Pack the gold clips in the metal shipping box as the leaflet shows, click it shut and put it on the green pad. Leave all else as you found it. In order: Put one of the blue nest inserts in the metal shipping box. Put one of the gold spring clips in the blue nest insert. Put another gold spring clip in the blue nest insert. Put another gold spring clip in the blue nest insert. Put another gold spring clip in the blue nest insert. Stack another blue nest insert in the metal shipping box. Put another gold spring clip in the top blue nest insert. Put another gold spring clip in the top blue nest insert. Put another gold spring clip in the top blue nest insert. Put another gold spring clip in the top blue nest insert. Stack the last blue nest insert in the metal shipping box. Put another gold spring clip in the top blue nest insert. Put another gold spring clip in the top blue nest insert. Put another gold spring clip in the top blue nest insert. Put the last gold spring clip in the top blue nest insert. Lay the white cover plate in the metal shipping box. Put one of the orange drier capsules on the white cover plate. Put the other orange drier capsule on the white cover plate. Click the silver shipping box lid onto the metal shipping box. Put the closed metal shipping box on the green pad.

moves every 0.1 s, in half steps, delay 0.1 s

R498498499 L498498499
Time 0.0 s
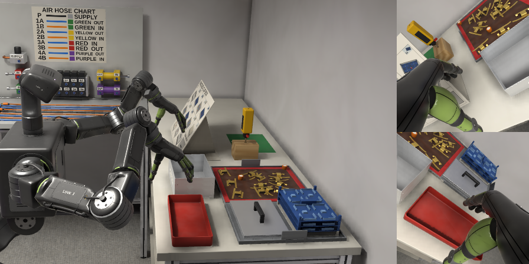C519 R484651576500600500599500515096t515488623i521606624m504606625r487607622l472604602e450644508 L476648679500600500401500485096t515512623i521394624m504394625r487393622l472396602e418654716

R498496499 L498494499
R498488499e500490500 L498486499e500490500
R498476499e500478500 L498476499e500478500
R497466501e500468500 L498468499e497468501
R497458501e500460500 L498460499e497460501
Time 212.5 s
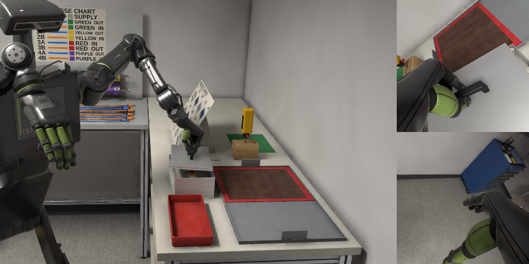C519 R424598485500600500574500433096t515488623i521606624m504606625r487607622l472604602e349590468 L500658647495600495401495484000t514462624i517450625m506455563r490458556l478458551e437570698

L501504485498488499500
L505512473496480500500
L503514477496486500500
L500510487t508464481i507532481r500499500
L493504487
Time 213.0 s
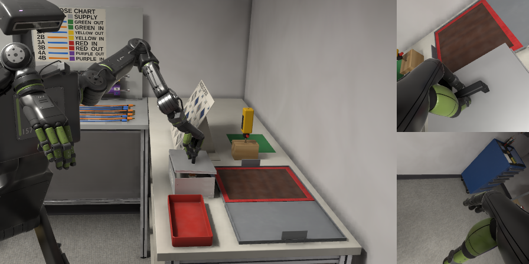C519 R424598485500600500574500433096t515488623i521606624m504606625r487607622l472604602e350590468 L502662642496600492404494474000t514462624i517450625m506455563r490458556l478458551e443575697

L489498487501500498500
L490500493505500496500
L493504496506500494500
L496506498507500495500
L496504498505500496500
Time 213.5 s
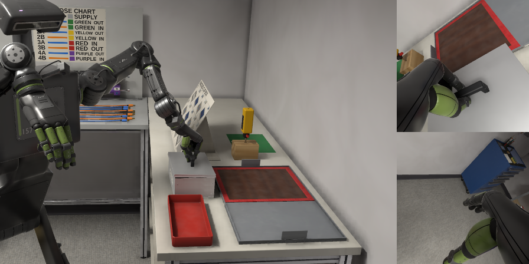C519 R424598485500600500574500433096t515488623i521606624m504606625r487607622l472604602e349590468 L500663640500600496404499474000t514462624i517450625m506455563r490457556l478458551e446577696

L496500500502500496500
hold
L497496501
Lt509464480
L497498501
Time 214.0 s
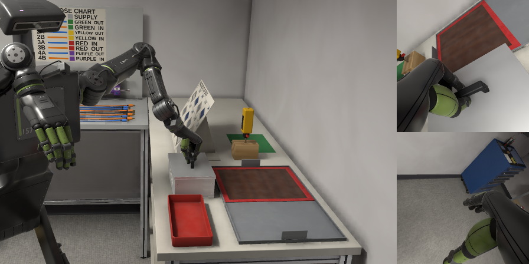C519 R424598485500600500574500433096t515488623i521606624m504606625r487607622l472604602e349590468 L500664640501600497403500474000t514462624i517450625m506455563r490457556l478458551e447578696

L497502501
L497508501
L497510501502500501500
L496514500i507531482
L496520500
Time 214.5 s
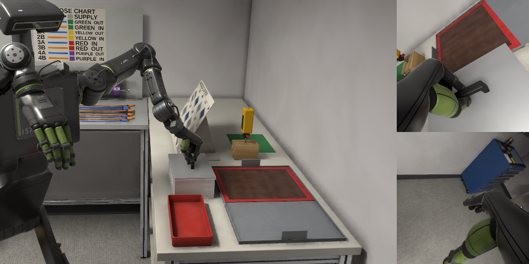C519 R423598485500600500574500433096t515488623i521606624m504606625r487607622l472604602e349590468 L500664640502600497403501474000t515462624i517450625m506455563r490457556l478458551e447578696

L497522501
L496524503t505465482i507534479
L496524503
hold
hold
L499500502499500502500
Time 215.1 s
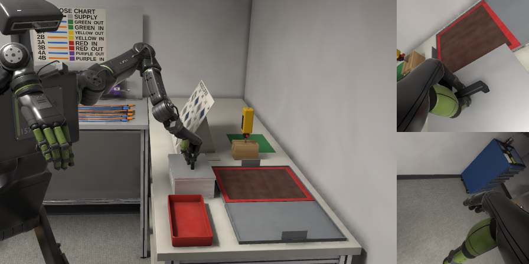C519 R423598485500600500574500433096t515488623i521606624m504606625r487607622l472604602e349590468 L500665640502600497403501474000t515462624i517450625m506455563r490457556l478458551e448578696

L497498501501500503500
L496488500
L496476500
L498466499
L496462498
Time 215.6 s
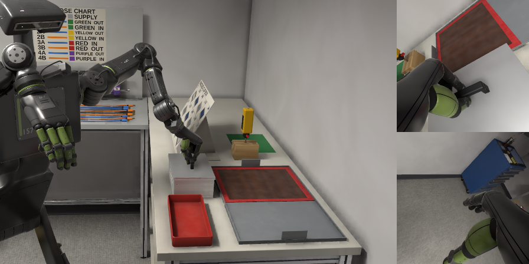C519 R424598485500600500574500433096t515488623i521606624m504606625r487607622l472604602e349590468 L500662640500600497404500474000t513462624i517450625m506455563r490457556l478458551e446577696

L496472498
L496478498
hold
hold
Lt508465481
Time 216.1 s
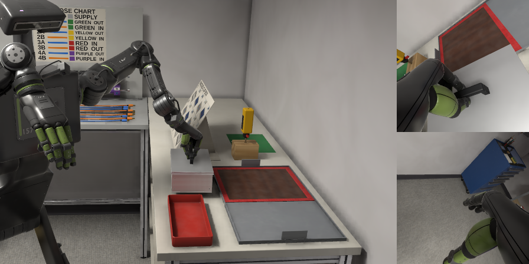C519 R424598485500600500574500433096t515488623i521606624m504606625r487607622l472604602e349590468 L500659640501600497403500474000t513462624i517450625m506455563r490457556l478458551e445576696

hold
L497482501
L499458502
L504434502
L511416506
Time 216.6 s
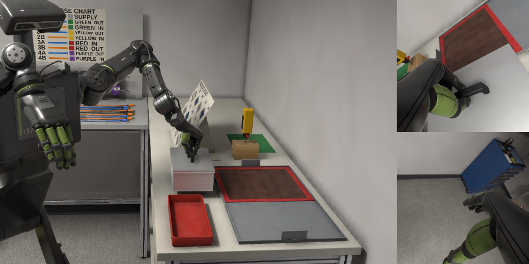C519 R424598485500600500574500433096t515488623i521606624m504606625r487607622l472604602e349590468 L501653641501600497403500474000t514462624i517450625m506455563r490457556l478458551e442574697

L521408511
L538398518500498500500
L553390524
L558388526500498500500e502504501
L557388530500496500500
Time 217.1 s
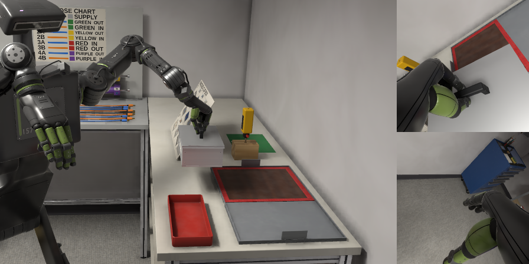C519 R424598485500600500574500433096t515488623i521606624m504606625r487607622l472604602e349590468 L511630645500600498404500473000t514462624i517450625m506455563r490457556l478458551e437571698

L555390533
L555394541499498497500
L552402548499498497500
L550410556500496500500
L549420566
